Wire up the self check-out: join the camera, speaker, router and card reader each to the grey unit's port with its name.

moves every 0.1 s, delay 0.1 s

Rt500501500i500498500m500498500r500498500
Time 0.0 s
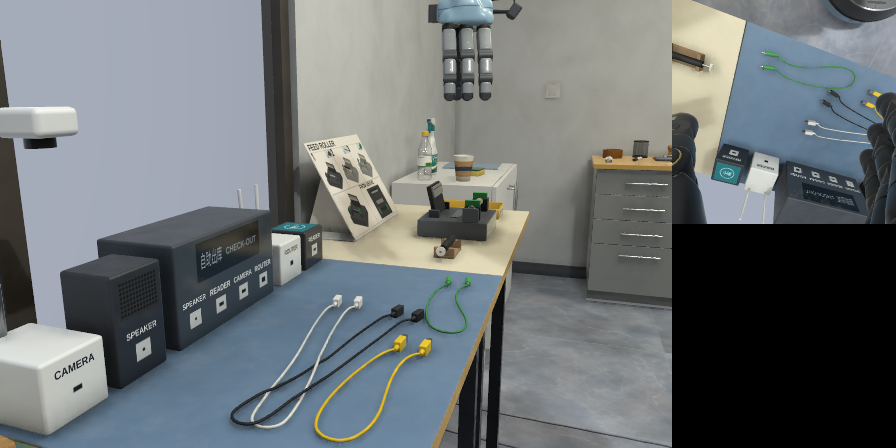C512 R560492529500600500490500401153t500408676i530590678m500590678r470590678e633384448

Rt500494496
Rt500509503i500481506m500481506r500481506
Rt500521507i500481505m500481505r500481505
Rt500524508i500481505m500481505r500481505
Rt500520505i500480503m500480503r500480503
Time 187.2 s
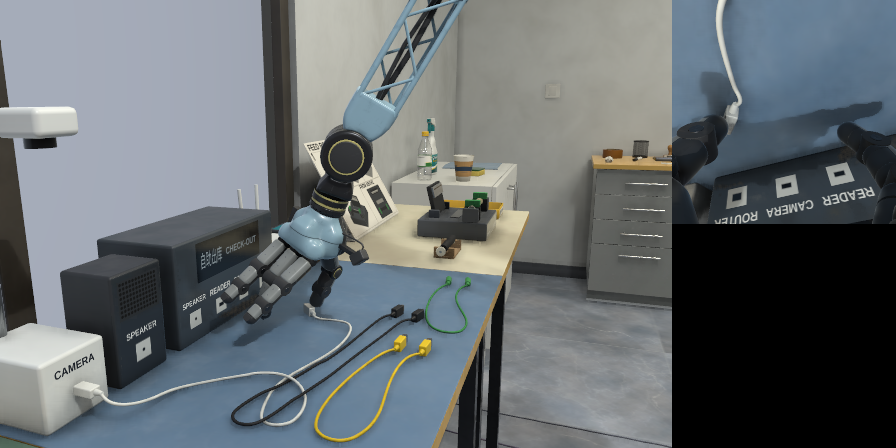C512 R481581487466593512436487424103t500435676i530625657m500561678r470623658e571423459

hold
hold
R499498500t500504500m500496500
R499495500t500508500m500492500
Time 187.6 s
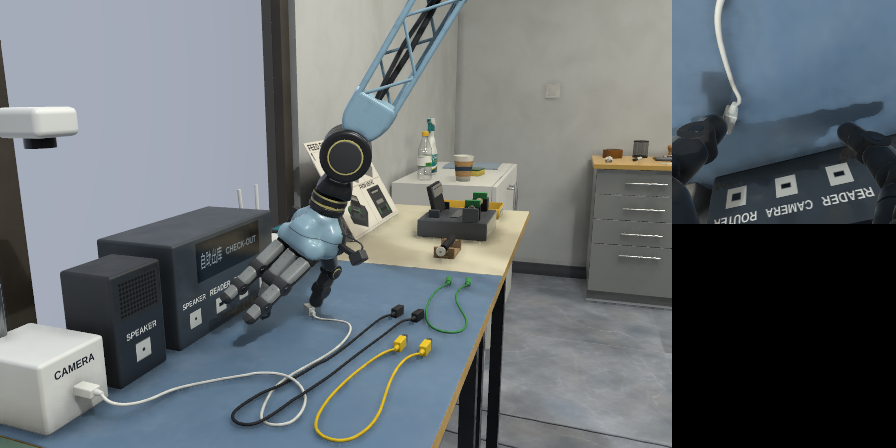C512 R481580487466593513436487424102t500435676i530625657m500561678r470623658e572423459

R500491500t500511500m500489500
R501488500t500510500m500489500
R502489502501501500500t500507500m500489495
R504493506502503500500t500506500m500488490
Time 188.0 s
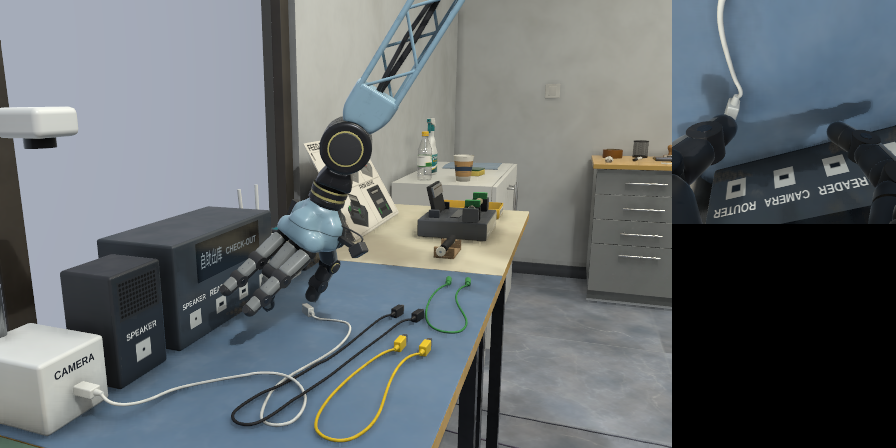C512 R481576487465593513436487424078t500446676i530625657m500547677r470623658e574421459

R509498511505507499500t500506499m500489486
R514499517508511499500t500508493m500490487
R518499522510513499500t500510489m500490492e477495449
R521498527511514500500t500511484m500490496e477499450
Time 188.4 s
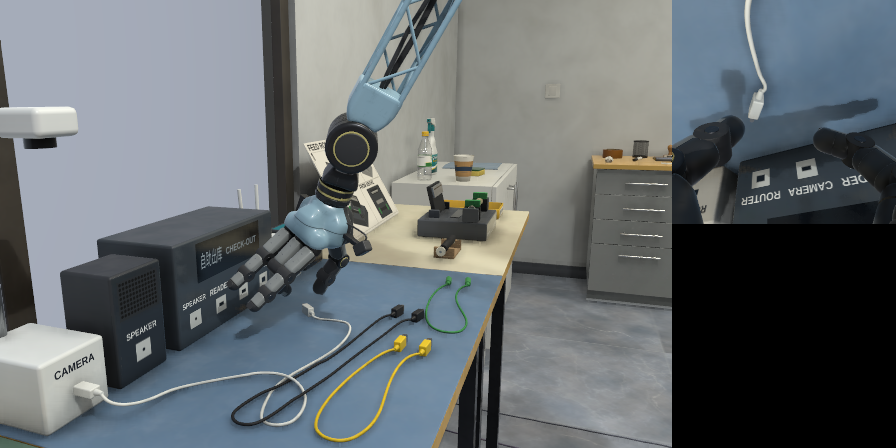C512 R485576493468592523429492430058t500453673i530625657m500534662r470623658e570419450

R525499532510514500500t500511487m500494499
R523499531508510500500t500509492m500494500
R522500529505505499500t500506497
R521502528t500505500
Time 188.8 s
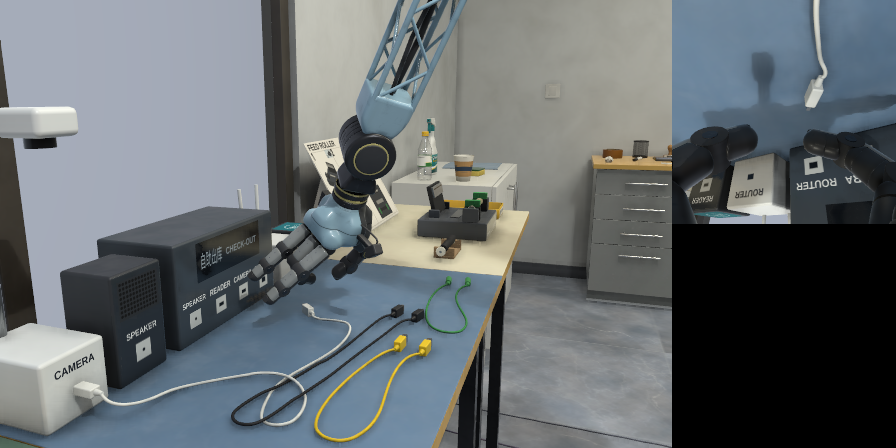C512 R496575506473588538418500442034t500468657i530625657m500525660r470623658e563419435

R520504526t500504501
R519507525t500505501
R519508523
R518509522
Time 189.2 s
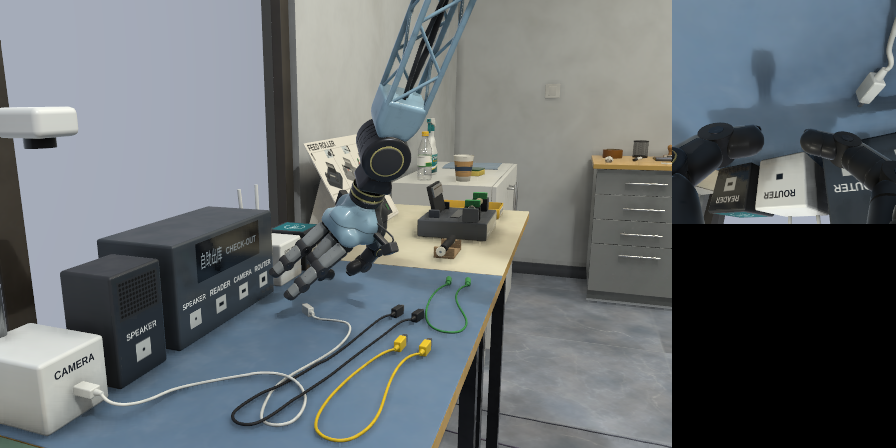C512 R503578517473588539418500442028t500472658i530625657m500524660r470623658e565421442

R515508518
R511507514
R507505509
hold
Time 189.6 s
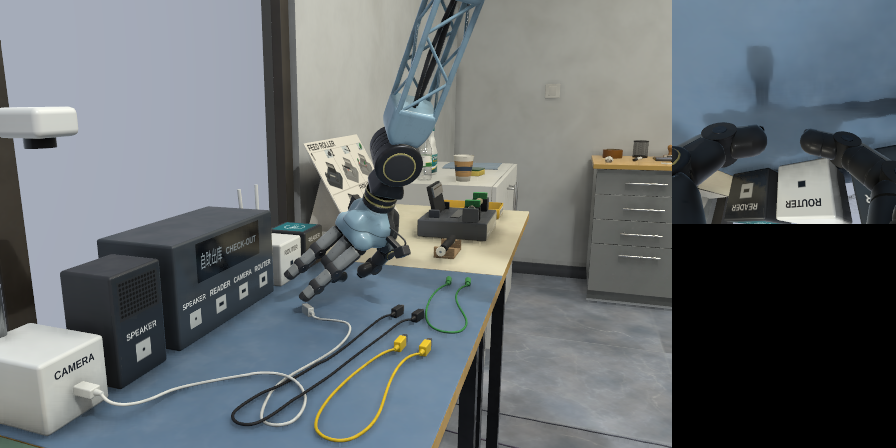C512 R508581523473588539418500442027t500474658i530625657m500524660r470623658e565422447

hold
R500500500
hold
hold
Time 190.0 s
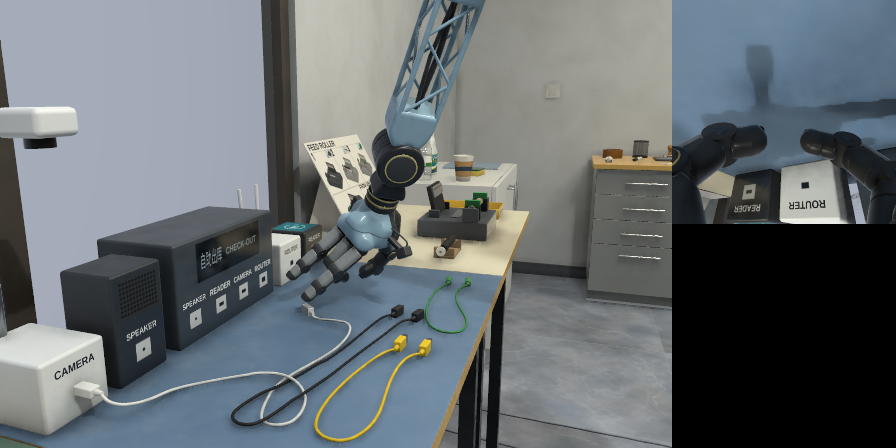C512 R508581523473588539418501442027t500474658i530625657m500524660r470623658e565423447

R500501500
R500502500
R499503500
R499504499
R500504499
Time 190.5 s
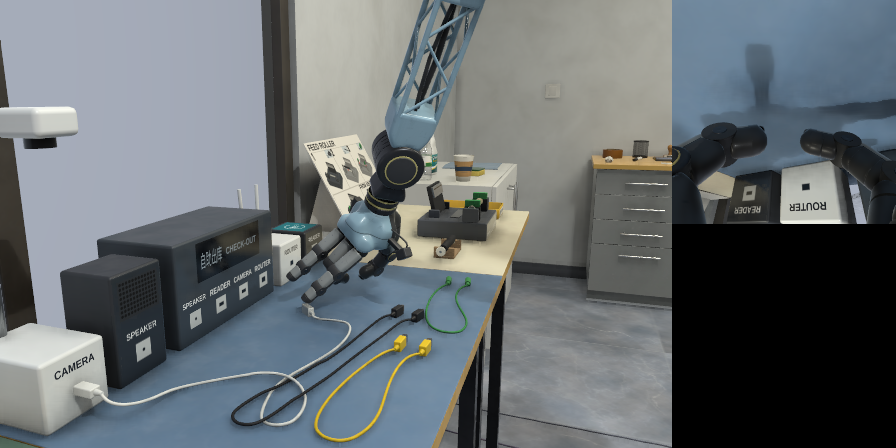C512 R508582523473588539418501442027t500474658i530625657m500524660r470623658e564423447

R500504499
R500503500
hold
hold
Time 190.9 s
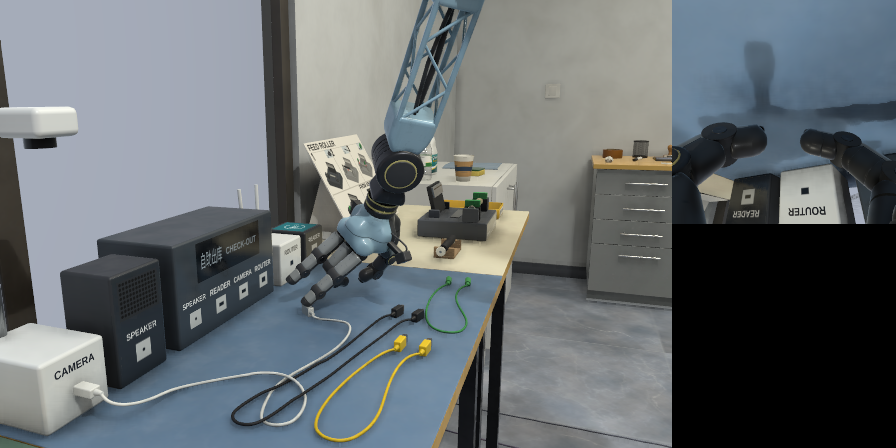C512 R508583523473588539418500442027t500474658i530625656m500524660r470623658e564424447

R500500500
hold
Ri500499501
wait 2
R499500500i500499500
Ri500500499
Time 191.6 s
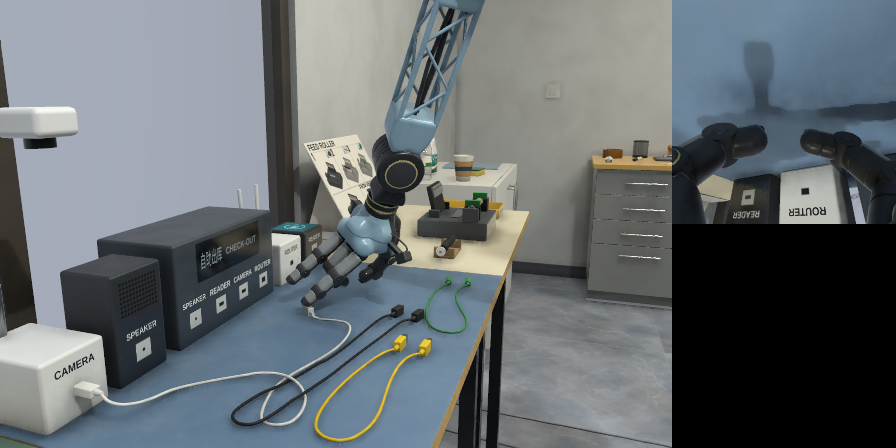C512 R508583523473588538418500442027t500474658i530625657m500524660r470623658e564424447

R498500499i500499500
R497499499i500498502
R496499498i500498502
R496499499i500498502
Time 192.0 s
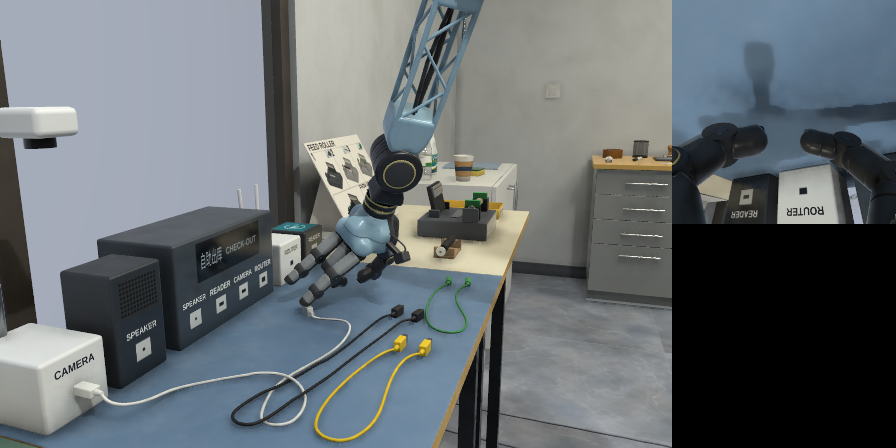C512 R507583522473588538418500442027t500474658i530624657m500524660r470623658e564424447

R497500499i500498502
R497500499i500498502
R497501499
R496501499i500499501
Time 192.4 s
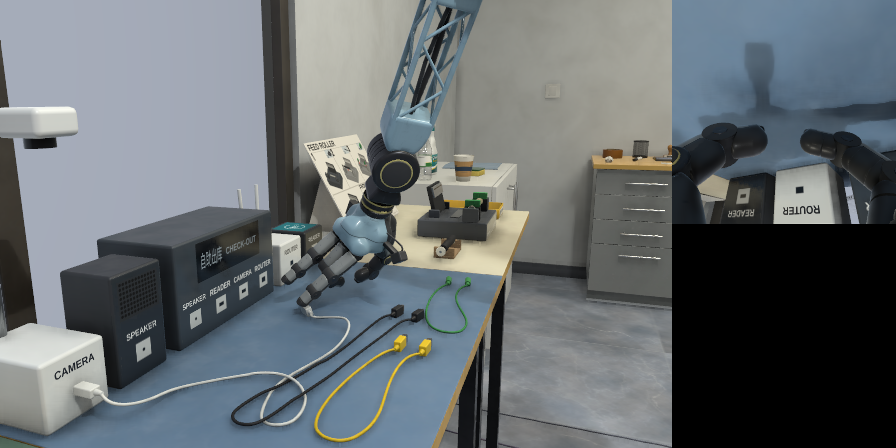C512 R506583522473588538418500442027t500474658i530624658m500524660r470623658e563424447

R497501499
R497501498i500500501
R497501498
R497501498
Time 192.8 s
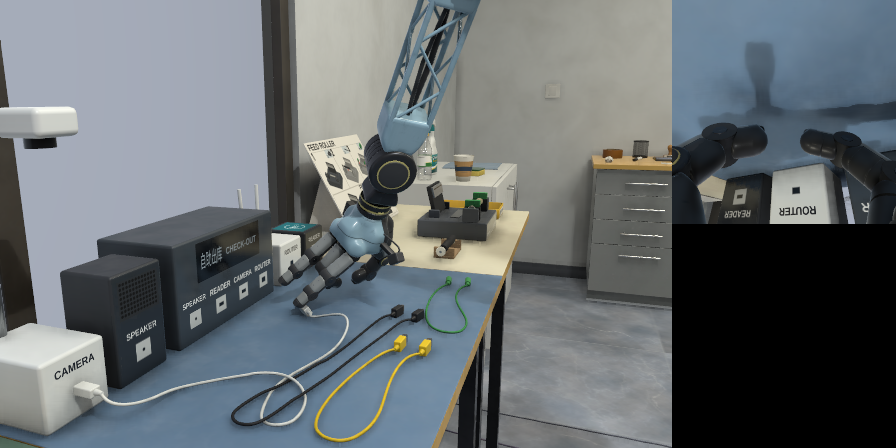C512 R504583521473588538418500442027t500474658i530625657m500524660r470623658e563425446

R497501499i500499500
R497502498i500502498
R497502498i500502498
R497502499
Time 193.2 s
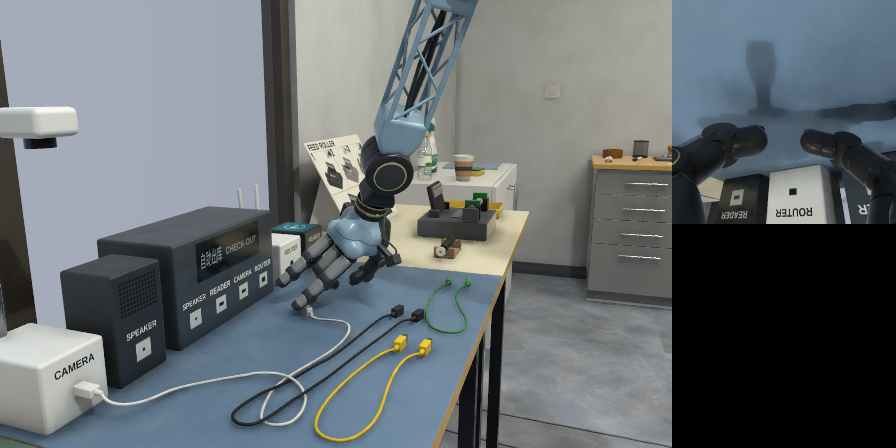C512 R503584520473588539418500442027t500474658i530622659m500524660r470623658e562426445

R498502500
Ri500504496
Ri500502498
R500500499i500503498
Ri500503497
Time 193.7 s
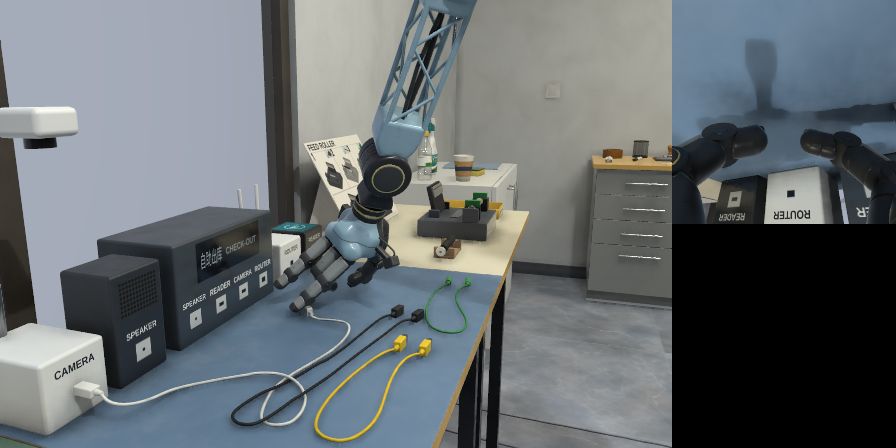C512 R503585520473588539418500442027t500474658i530622660m500524660r470623658e561426445

hold
hold
R500498501
R500495500
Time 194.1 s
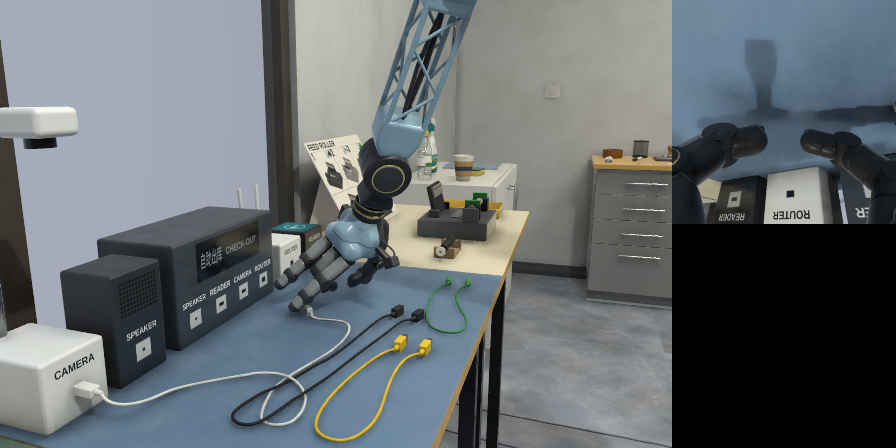C512 R503585520473588539418501442027t500474658i530625657m500524660r470623658e561426445

R500493500
R500493500
R502495501
R505497502
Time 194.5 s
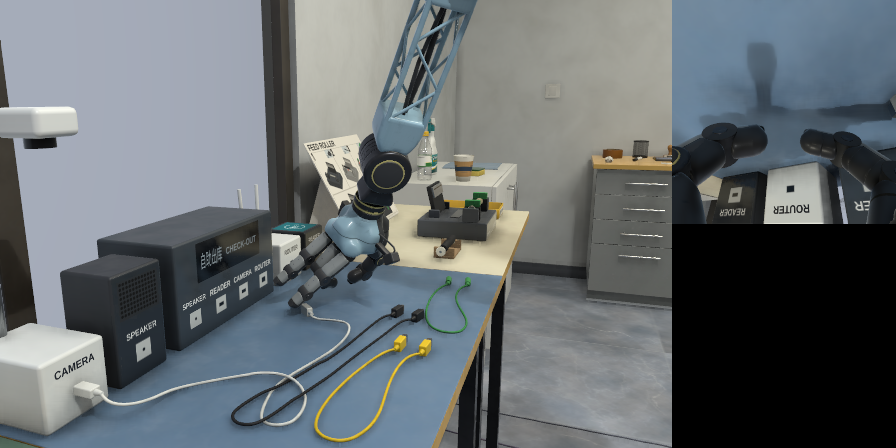C512 R503582520473588539418501442027t500474658i530625657m500524660r470623658e563424445

R509499504
R511500506
R509501505
R505502503
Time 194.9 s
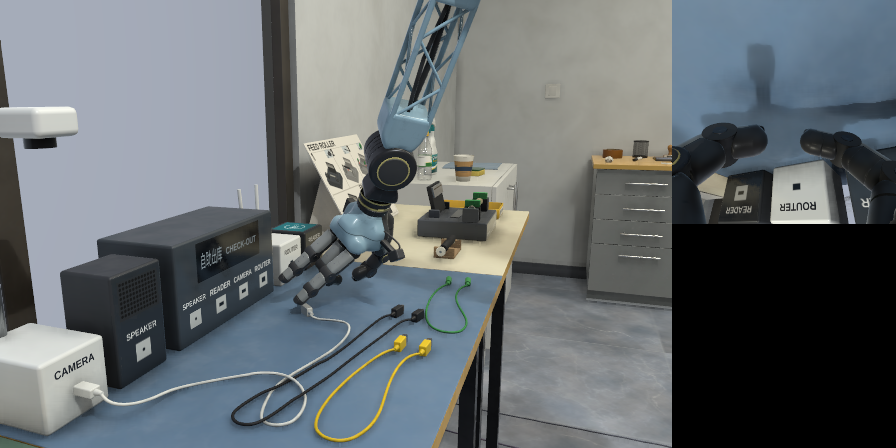C512 R506582522473588539418501442027t500474658i530625657m500524660r470623658e564424446

R502503500
R501504500
R500503500
R500503500
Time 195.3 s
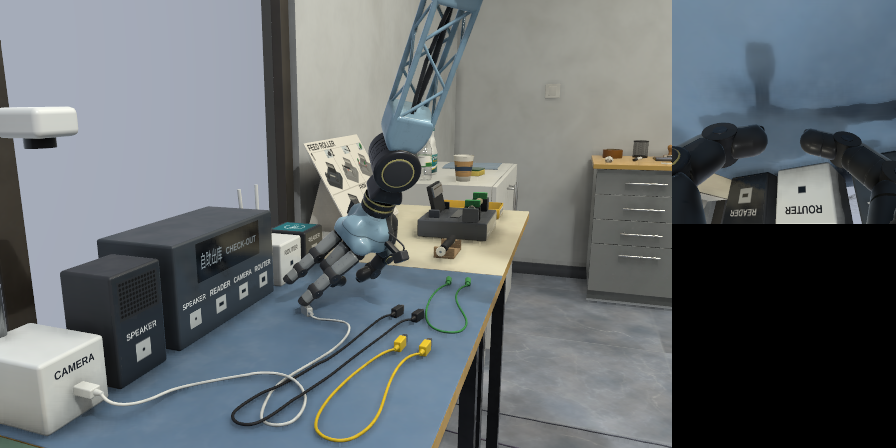C512 R507583522473588539418501442027t500474658i530625656m500524660r470623658e563424446

Ri500499501
hold
hold
R499500500i500498502
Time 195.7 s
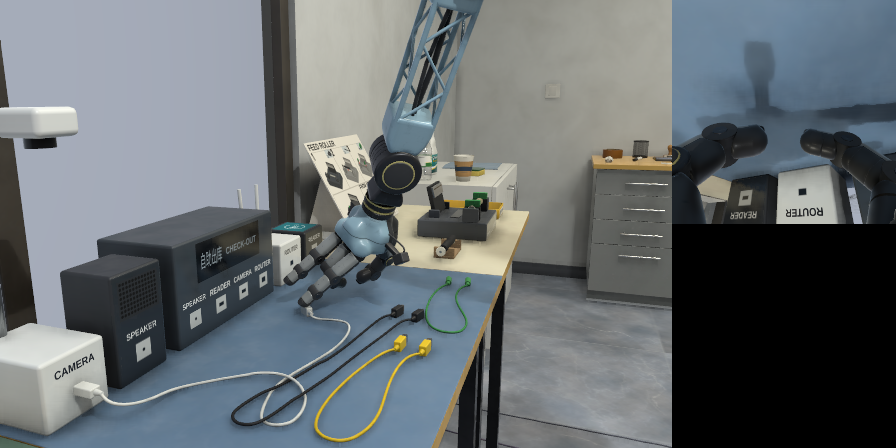C512 R507584522473588538418500443027t500474658i530626656m500524660r470623658e563425447

hold
R498500499
R498499499i500498502
R497499499
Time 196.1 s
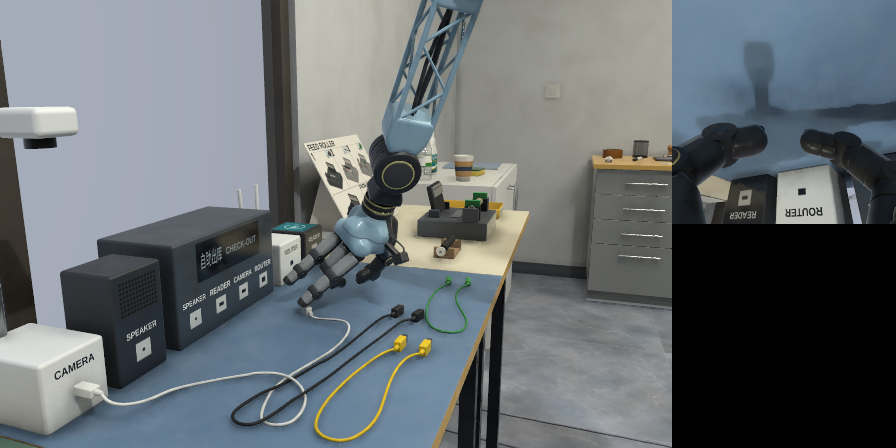C512 R506583522473588538418500442027t500474658i530626656m500524660r470623658e563425447

R497500499i500498502
R497501499
R497500499i500499501
R497500499i500497502
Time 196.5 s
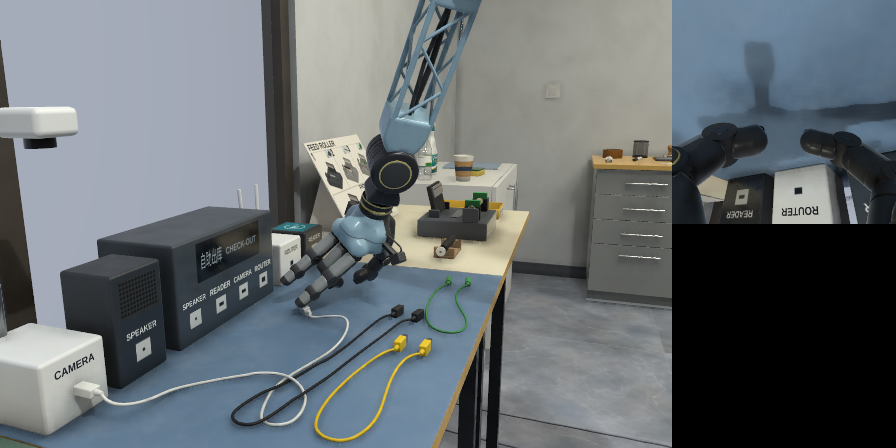C512 R505583522473588538418500442027t500474658i530625656m500524660r470623658e563425446

R497500499
R498500499i500499501
hold
R500500500
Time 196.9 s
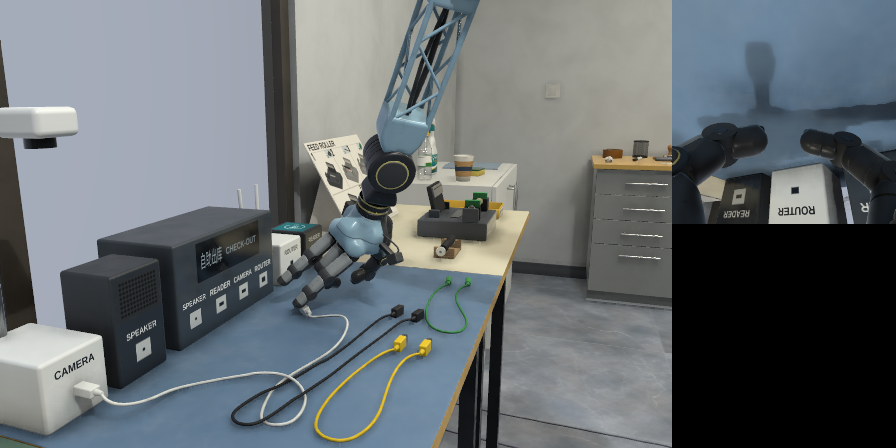C512 R504583521473588538418500442027t500474658i530624657m500524660r470623658e563425446

Ri500499500
Ri500498501
Ri500497502
Ri500495504
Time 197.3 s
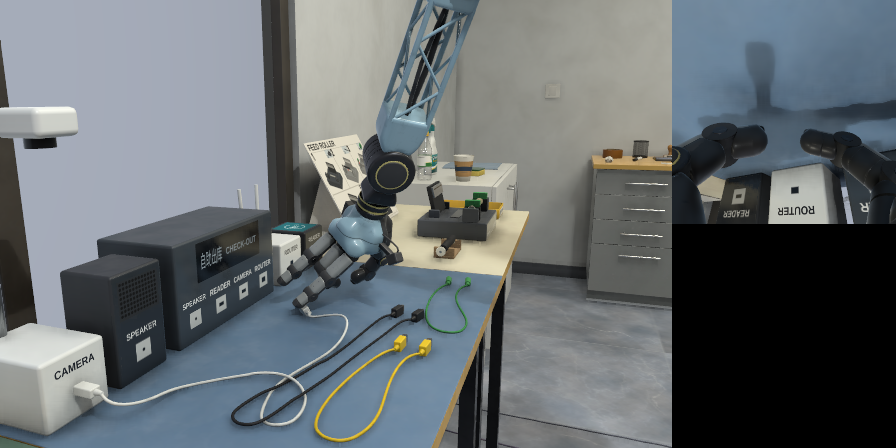C512 R504583521473588538418500442027t500474658i530622659m500524660r470623658e563425446

Ri500503497
hold
R500502501501501499500i500505495
Ri500504495
